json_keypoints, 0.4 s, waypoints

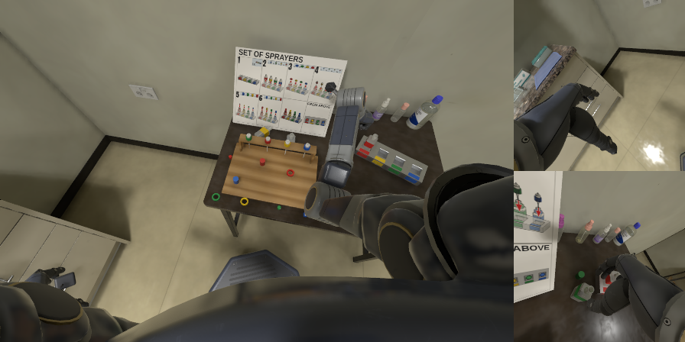R 527 -470 117, 0 0 -100, 32 -95 0, 52, tips 15 14 125, 24 80 126, 6 80 125, -10 40 66, -22 39 60. L 180 430 164, 0 0 -100, -77 -64 0, 96, tips 15 12 123, 21 -106 124, 4 -106 125, -13 -107 122, -28 -104 102. Base. Camera 96 -14 742, 46 -10 -88, -21 -98 0
{"right": {"points": [527.7, -469.2, 237.4, 515.8, -435.6, 117.4, 538.8, -503.5, 117.4], "thumb": [15.2, 13.6, 124.6], "index": [23.5, 80.4, 125.7], "middle": [6.2, 80.3, 125.2], "ring": [-9.9, 40.3, 65.9], "little": [-21.6, 38.9, 59.8]}, "left": {"points": [179.8, 430.5, 284.2, 135.3, 393.0, 164.3, 224.1, 467.7, 164.1], "thumb": [15.0, 12.0, 123.1], "index": [21.1, -105.7, 124.2], "middle": [4.0, -106.2, 125.3], "ring": [-12.6, -106.9, 121.5], "little": [-28.2, -104.4, 102.2]}, "base": [0.0, 0.0, 0.000]}

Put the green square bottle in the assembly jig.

{"right": {"points": [527.1, -468.8, 187.9, 515.3, -434.9, 67.9, 538.5, -502.9, 67.8], "thumb": [15.3, 14.3, 124.6], "index": [23.5, 80.6, 125.7], "middle": [6.2, 80.4, 125.2], "ring": [-9.9, 40.3, 66.1], "little": [-21.4, 38.9, 59.8]}, "left": {"points": [179.6, 430.6, 284.2, 135.2, 393.1, 164.3, 224.0, 467.7, 164.1]}, "base": [0.1, -0.1, 0.000]}
